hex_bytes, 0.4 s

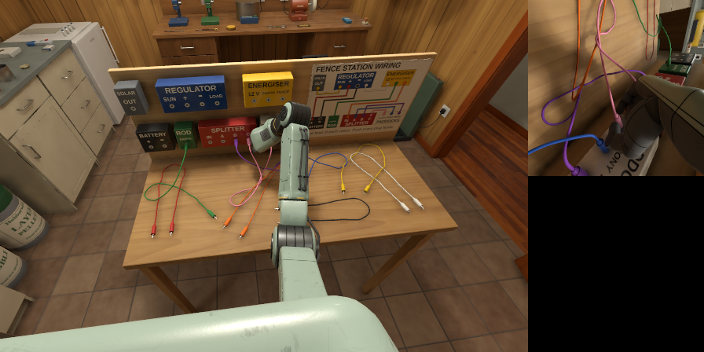R 25 582 691, 19 66 72, -91 39 -11, 9, tips 22 36 129, 24 76 130, 8 53 90, -13 49 80. Base. Head 83 48. Camera 682, 0 74 67, 100 0 0

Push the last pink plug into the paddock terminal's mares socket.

800800800800800800FC380183F7F380D7C4801800800800800800800800800800800800
